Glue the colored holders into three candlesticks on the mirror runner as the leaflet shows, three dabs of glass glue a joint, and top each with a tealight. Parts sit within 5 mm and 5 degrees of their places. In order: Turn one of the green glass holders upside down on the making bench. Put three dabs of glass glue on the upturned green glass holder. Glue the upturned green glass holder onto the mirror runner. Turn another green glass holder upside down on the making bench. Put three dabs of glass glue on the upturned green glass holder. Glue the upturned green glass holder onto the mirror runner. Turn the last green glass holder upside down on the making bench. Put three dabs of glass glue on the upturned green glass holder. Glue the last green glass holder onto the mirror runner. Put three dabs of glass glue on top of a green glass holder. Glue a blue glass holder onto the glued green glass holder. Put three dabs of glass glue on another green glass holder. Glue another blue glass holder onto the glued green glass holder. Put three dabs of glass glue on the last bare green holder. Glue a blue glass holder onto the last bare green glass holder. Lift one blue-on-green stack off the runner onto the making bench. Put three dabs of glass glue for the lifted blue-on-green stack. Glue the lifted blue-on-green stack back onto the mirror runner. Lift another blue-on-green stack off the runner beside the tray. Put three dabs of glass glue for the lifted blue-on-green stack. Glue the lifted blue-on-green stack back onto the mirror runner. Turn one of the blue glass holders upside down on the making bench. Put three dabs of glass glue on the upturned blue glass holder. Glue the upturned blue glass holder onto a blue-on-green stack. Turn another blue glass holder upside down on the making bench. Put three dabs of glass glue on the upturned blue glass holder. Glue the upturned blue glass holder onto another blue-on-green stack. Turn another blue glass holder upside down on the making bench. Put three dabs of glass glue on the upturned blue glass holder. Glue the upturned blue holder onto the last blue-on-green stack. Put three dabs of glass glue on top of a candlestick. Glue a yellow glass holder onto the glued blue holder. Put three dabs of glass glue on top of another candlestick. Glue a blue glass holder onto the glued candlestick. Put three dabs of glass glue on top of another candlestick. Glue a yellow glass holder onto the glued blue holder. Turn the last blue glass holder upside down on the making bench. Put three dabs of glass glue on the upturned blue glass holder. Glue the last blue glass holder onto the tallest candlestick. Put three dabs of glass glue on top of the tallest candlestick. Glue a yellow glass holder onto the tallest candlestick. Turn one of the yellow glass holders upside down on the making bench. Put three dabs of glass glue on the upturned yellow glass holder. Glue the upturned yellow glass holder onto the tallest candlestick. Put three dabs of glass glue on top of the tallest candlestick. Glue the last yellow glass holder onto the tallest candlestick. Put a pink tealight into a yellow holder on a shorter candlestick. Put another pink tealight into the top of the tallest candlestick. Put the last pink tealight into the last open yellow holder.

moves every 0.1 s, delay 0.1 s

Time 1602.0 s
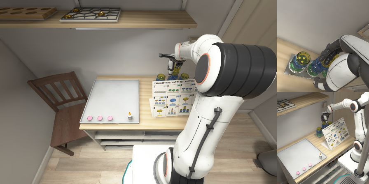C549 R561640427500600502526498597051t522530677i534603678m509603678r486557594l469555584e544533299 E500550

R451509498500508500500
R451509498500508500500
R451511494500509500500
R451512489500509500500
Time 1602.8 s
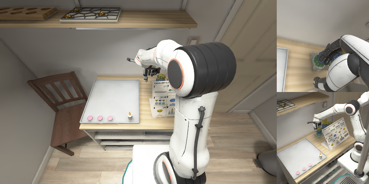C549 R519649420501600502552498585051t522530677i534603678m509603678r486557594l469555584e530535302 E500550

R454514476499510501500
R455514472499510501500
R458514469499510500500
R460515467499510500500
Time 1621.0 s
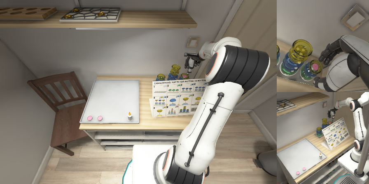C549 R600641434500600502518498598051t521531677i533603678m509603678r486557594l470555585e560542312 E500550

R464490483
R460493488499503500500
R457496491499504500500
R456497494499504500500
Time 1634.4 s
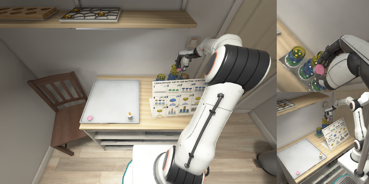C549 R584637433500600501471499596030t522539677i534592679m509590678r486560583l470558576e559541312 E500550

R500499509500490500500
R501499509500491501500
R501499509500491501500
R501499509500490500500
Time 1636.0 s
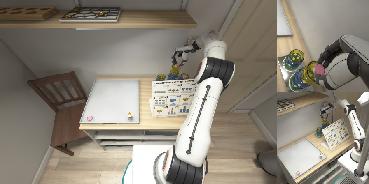C549 R583639450499600500436499577030t522539677i534592679m509590678r486560583l470558576e568563333 E500550

hold
hold
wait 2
R498499498
hold
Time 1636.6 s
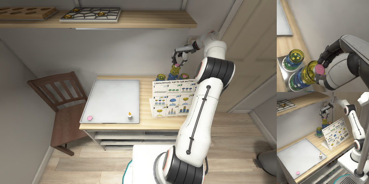C549 R583639450499600501436499577030t522539677i534592679m509590678r486560583l470558576e568563333 E500550

hold
R499498499
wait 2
R499500499t500506499m500499500r500500499l500500499
R499502499
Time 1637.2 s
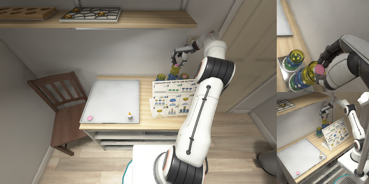C549 R583639450499600501436499577030t522539677i534592679m509590678r486560583l470558576e568563333 E500550

R499503499
R500503499
R500502499
R500501498
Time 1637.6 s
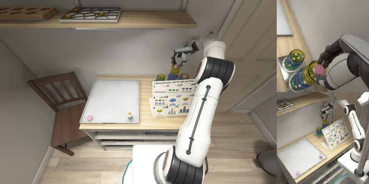C549 R583641450499600501436499577030t521539677i534591679m509590678r486560582l469558575e568563333 E500550

hold
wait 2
Rt501503499i500497499
Rt499500500i500499500m500499500
Rt500499500i500501500m500501500
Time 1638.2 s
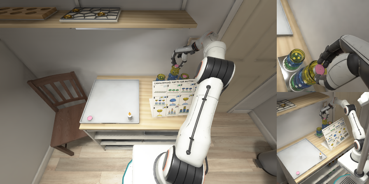C549 R583641450499600501436499577031t521539677i534591679m509590678r486560582l469558575e568563333 E500550

Rt500499500i500502500m500502500
Rt500498500i500503500m500503500
Rt500497500i500503500m500504500
Rt501492500i500508500m500508500r500499503l501498503
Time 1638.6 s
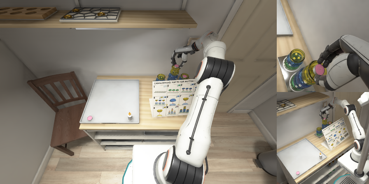C549 R583641450499600501436499577034t520537677i534594679m509592678r486560582l469558575e568563333 E500550

Ri500506500r500500505l501498505
Rt501497500r500499506l500499505
Rt500502499i500500499r500500505l500500504
hold
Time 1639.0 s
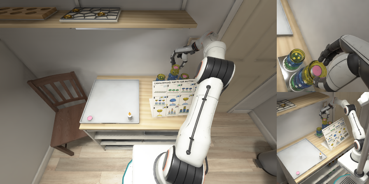C549 R583641450499600501436499577049t521530677i534601679m509600678r486559587l470556579e568563333 E500550

Rt500502500r500500503l500500502
Rr500500503l500500502
Rr500499502
Rr500499502l501499502
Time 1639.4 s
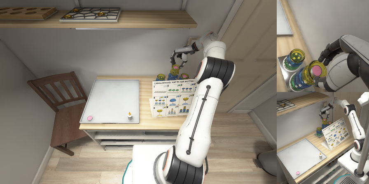C549 R583641450499600501436499577046t521533677i534600678m509600678r486558592l469556583e568563333 E500550

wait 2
R499496499
R499493499
R499489499
R500488499
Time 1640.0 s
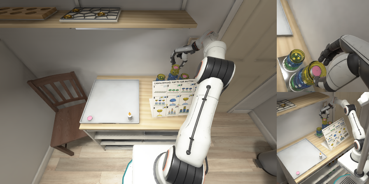C549 R583640450499600501436499577046t521533677i534600678m509600678r486557594l470555584e568563333 E500550

R500489500
R500493500
R500496499
hold
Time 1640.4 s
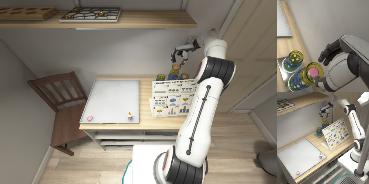C549 R583636450499600501436499577046t521533677i534600678m509600678r486557594l470555584e568563333 E500550

hold
hold
R500500495t500498500i500502501m500502500
R500500491500502500500
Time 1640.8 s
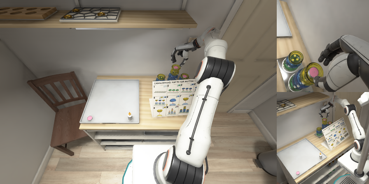C549 R583636450499600501436499577046t521533677i534600678m509600678r486557594l470555584e568563333 E500550

R502500485500504500500t500498500i500502500
R502500479500506500500
R502500477500508500500
R502500477500510500500
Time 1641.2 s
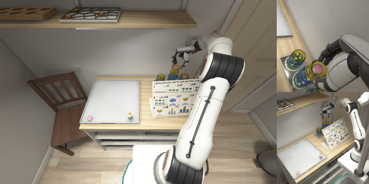C549 R584636443499600501442499581050t521531677i534602678m509602678r486557594l470555584e566556327 E500550

R501500480499511500500
R500500483499512500500
R499500486500513499500
R498500487500513499500
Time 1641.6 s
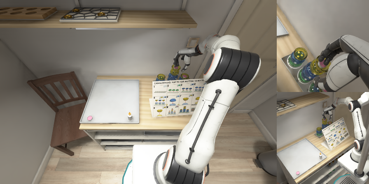C549 R584637436499600501457499590050t521531677i534602678m509602678r486557594l470555584e562546317 E500550

R498499487500513500500
R497499488500513500500
R493499489500513499500
R488500490499514499500
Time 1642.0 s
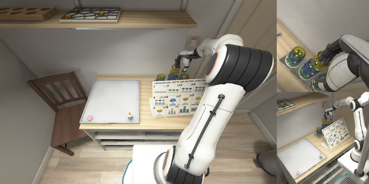C549 R583637431499600501477499597050t521531677i534602678m509602678r486557594l470555584e558540310 E500550

R484500492499515499500
R481500494500515499500
R479500495500516499500
R479501495500516499500
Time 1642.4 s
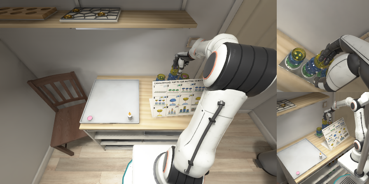C549 R576637428499600501500499600050t521531677i534602678m509602678r486557594l470555584e552536303 E500550

R476502495500515499500
R472503496500513500500
R466504497500512500500
R460506497499511499500
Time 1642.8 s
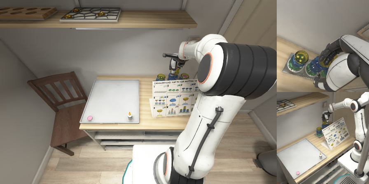C549 R565639426499600501522499597050t521531677i534603678m509602678r486557594l470555584e546533299 E500550

R456507497499509499500
R452508498500508500500
R451509497500508500500
R451510495500508500500
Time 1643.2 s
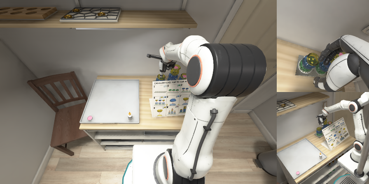C549 R546642425500600501536499593050t521531677i534602678m509602678r486557594l470555584e540533299 E500550

R451509493500509500500
R451509490499509500500
R450510487499509500500
R450512485500509501500
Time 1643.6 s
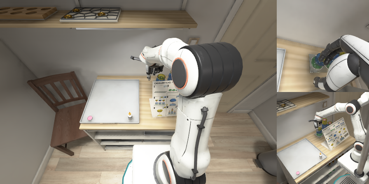C549 R524647422501600501548499587050t521531677i534603678m509602678r486557594l470555584e533534301 E500550

R451514484500509501500
R451514484499509500500
R453512484499508500500
R453511483499508501500
